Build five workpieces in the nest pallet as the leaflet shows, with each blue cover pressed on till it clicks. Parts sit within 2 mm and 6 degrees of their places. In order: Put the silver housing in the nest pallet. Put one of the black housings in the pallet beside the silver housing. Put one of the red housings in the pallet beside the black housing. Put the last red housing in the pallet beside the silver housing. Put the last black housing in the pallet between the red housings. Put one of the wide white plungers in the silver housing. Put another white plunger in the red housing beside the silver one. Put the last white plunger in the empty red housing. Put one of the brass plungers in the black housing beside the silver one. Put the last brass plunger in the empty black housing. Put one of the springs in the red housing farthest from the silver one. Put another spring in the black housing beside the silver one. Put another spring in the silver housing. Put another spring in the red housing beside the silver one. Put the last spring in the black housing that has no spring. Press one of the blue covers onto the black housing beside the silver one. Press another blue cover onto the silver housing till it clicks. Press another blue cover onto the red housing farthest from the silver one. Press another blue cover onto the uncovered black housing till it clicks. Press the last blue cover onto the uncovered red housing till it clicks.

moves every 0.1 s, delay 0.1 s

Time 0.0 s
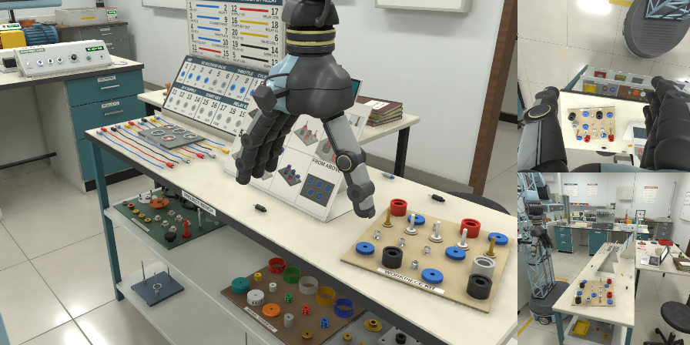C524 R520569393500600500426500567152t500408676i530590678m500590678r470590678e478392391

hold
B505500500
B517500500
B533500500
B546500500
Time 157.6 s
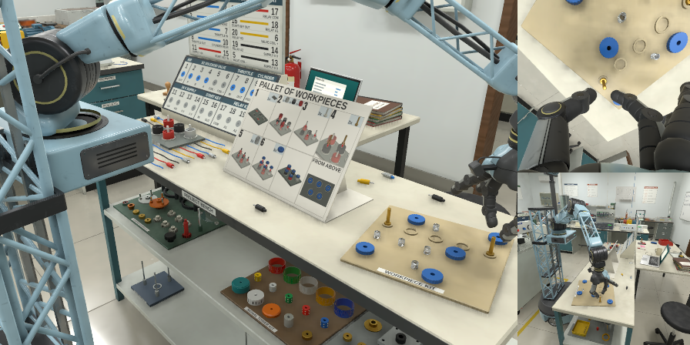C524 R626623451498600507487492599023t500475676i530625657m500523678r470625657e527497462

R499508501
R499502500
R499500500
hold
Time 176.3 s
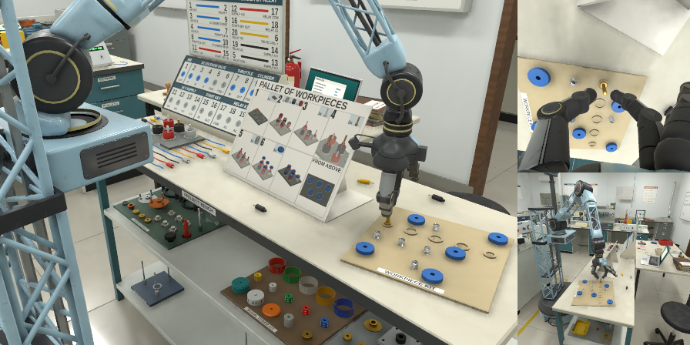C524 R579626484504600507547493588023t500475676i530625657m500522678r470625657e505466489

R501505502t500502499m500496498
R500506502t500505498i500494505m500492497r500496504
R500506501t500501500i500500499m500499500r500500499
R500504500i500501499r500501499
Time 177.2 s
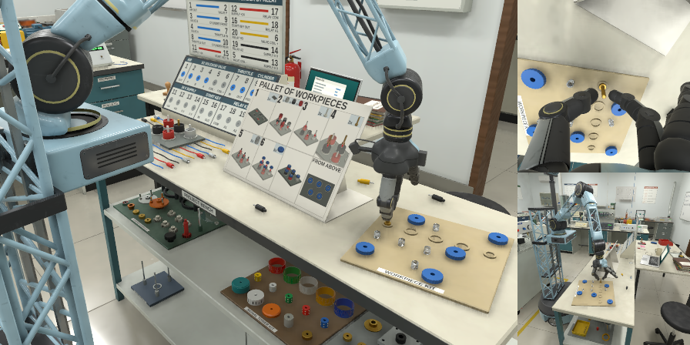C524 R579628484503600507547493588017t500478676i530625657m500519678r470625656e506468489

hold
Rt500505500m500495500
Rt500505500m500495500
Rt500505500m500495500
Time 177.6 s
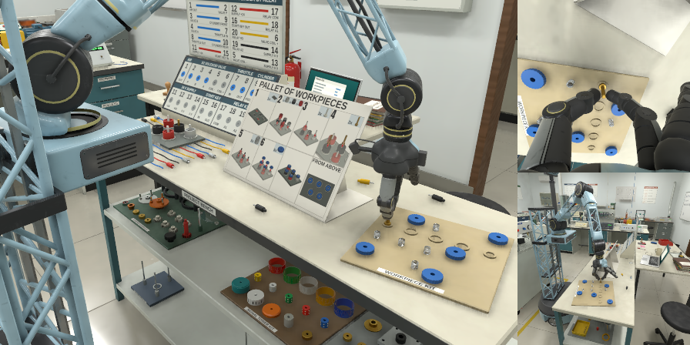C524 R579628484503600507547493588007t500483676i530625657m500514678r470625656e506468489

Rt500501500m500499500
Rt500502499i500498502m500495498r500497502
Rt500504498i500493506m500492496r500493506
Rr500493506
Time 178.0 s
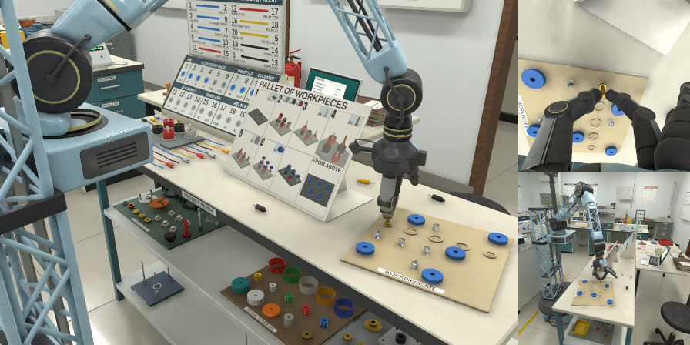C524 R579628484504600507547493588004t500484676i530624657m500512679r470623658e506468489

Rt500506498i500492506m500491497r500492506
Ri500492506m500492497r500492506
Ri500492506r500492506
Rt500505498i500492505r500492505
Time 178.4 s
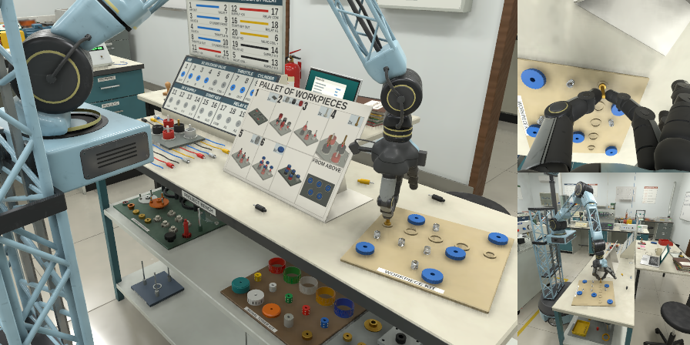C524 R579629484503600507547493588003t500485676i530615665m500512678r470614665e506468489

Ri500492505r500492505
R500498500i500492505r500492505
R501496500i500492505r500492504
R501490500
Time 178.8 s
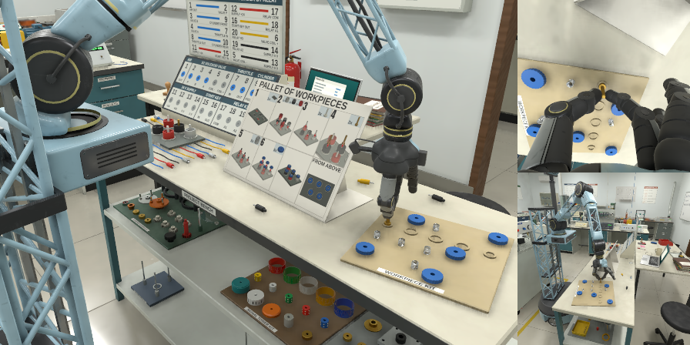C524 R579628484503600507547493588003t500485676i530606670m500512678r470606670e506468489

R502484499
R502478498
R503472496
R500466492e484482499
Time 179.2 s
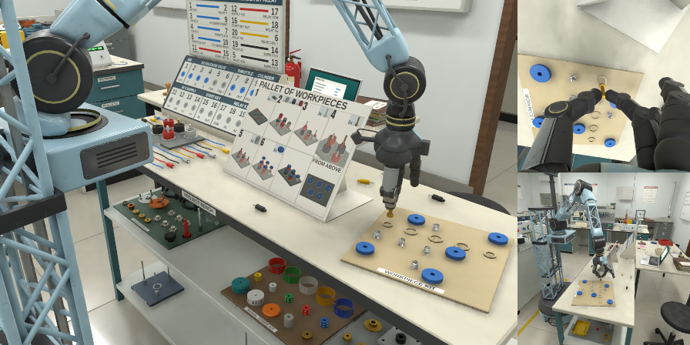C524 R580622484504600507547492588003t500485676i530601674m500512678r470600673e504465489

R493462484e480477495
R482466474500498500500
R471477463500496500500
R459488456500494501500
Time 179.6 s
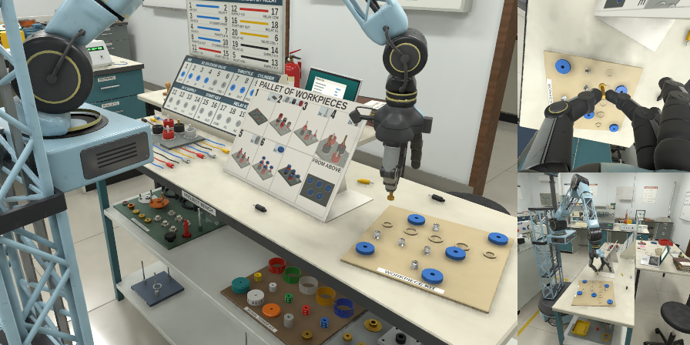C524 R576607476504600507545492589003t500485676i530601674m500512678r470600673e496455485

R450494454500491501500
R442495468500489501500
R434495494500488501500e467473489
R433497524499486501500
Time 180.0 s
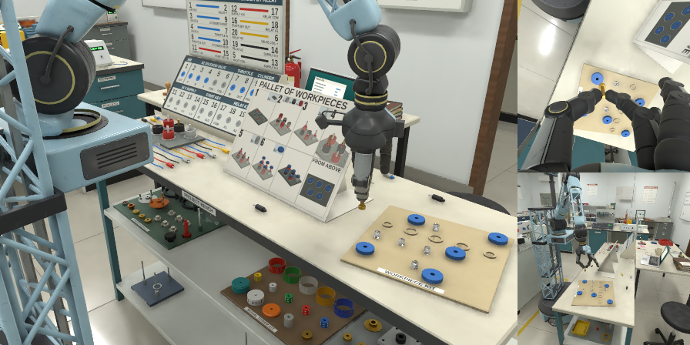C524 R554604460503600508533492594003t500485676i530601674m500512678r470600673e486444472

R437502546499485501500
R444504557500484501500
R448502562500483501500
R450500566500483501500
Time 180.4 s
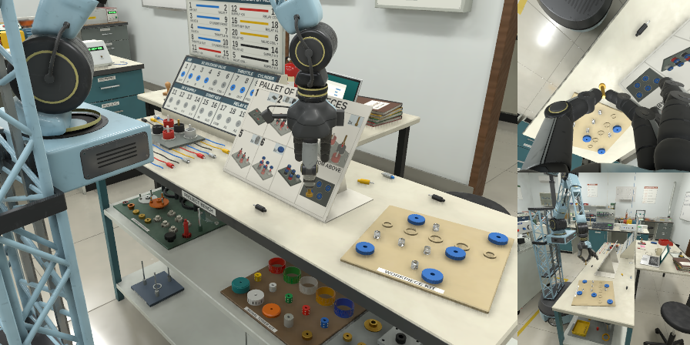C524 R528604479501600508512492599003t500485676i530601674m500512678r470600673e472435475

R451500568500482501500e475493528
R453502567500482501500e477495529
R453502566500481500500e478497527
R453500565501481500500e479497525
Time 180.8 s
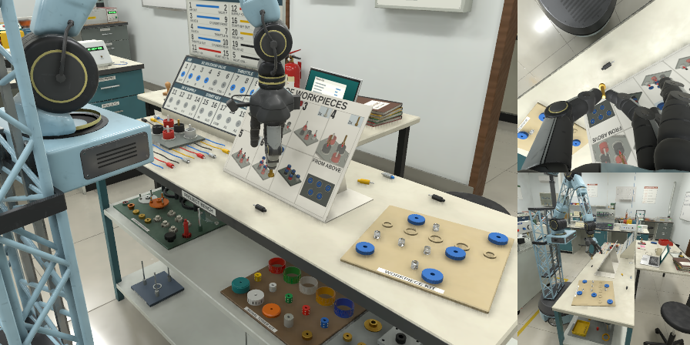C524 R508605507499600506486493599003t500485676i530601674m500512678r470600673e461432487

R454499565501481501500e479499526
R455498565501481501500
R455498564501481501500
R455498563501481501500
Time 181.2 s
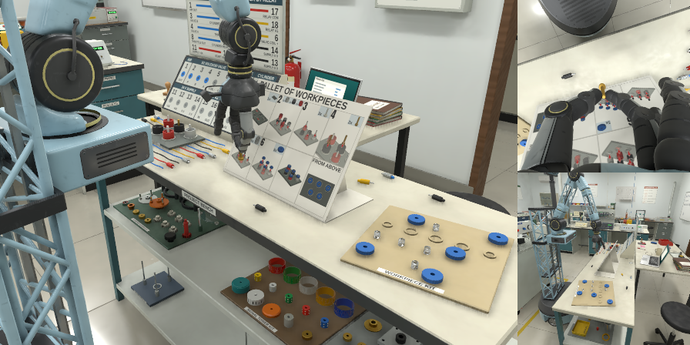C524 R489604534497600506459493591003t500485676i530601674m500512678r470600673e452431498

R455499565501481501500
R455500568501482500500e479508532
R454500569501482500500
R452500570501482500500
